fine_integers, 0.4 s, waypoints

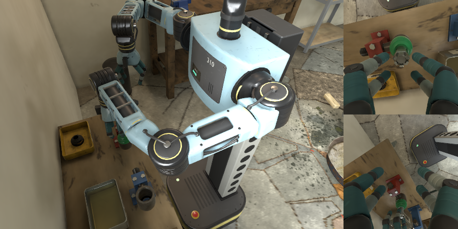R 309 -238 226, 0 1 -100, -87 50 1, 56, tips 19 -36 131, 19 36 131, -19 37 131, -19 -36 131. L 429 -62 156, 0 0 -100, 22 97 0, 37, tips 19 26 131, 19 -27 131, -19 -26 131, -19 27 131. Base. Camera 457 494 778, -28 -63 -72, -91 41 0
30891,-23833,22580,-15768,27172,98,5568,1870,-3606,13139,1857,3582,13057,-1857,3655,13095,-1857,-3624,13115,42870,-6241,15584,-3515,-31183,20,3712,1867,2648,13138,1857,-2684,13081,-1857,-2628,13088,-1857,2671,13102,0,0,0

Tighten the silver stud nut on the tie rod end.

30888,-23824,22585,-15770,27179,83,5598,1866,-3600,13143,1857,3618,13059,-1857,3621,13093,-1857,-3589,13113,42954,-6146,15544,-2752,-31261,14,3509,1868,2346,13140,1857,-2438,13078,-1857,-2331,13085,-1857,2374,13099,-4,2,0
